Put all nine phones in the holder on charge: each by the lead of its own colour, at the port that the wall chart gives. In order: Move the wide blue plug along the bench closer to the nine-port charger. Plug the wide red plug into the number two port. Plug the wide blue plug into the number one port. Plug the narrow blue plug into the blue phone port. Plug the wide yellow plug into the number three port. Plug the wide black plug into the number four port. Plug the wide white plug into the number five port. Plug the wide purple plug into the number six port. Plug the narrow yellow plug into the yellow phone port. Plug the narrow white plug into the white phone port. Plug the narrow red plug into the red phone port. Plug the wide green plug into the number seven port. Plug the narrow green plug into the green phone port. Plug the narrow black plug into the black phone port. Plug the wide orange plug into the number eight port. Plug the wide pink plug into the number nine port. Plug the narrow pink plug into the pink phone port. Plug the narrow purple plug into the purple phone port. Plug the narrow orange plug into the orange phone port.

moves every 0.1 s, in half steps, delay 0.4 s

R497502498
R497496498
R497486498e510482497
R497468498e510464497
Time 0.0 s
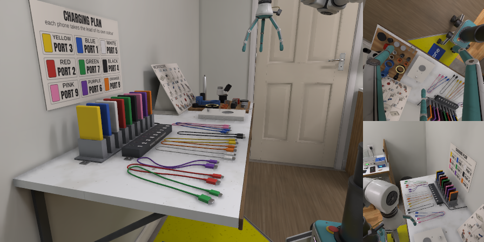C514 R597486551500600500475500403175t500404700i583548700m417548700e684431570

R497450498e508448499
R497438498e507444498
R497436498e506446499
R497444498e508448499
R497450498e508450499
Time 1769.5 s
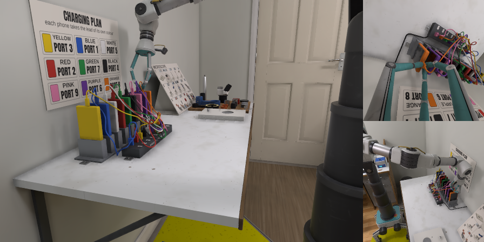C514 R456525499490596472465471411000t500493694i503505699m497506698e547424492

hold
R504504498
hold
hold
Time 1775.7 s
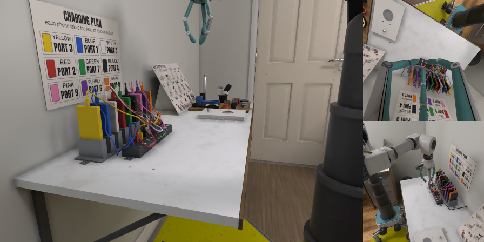C514 R516479489495599489464488408025t500478699i515509700m484509700e612405512

hold
hold
hold
hold
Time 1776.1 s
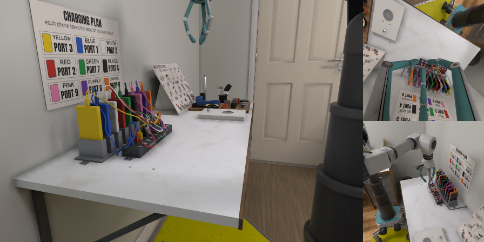C514 R516479489495599489464488408025t500478699i515509700m484509700e612405512

done
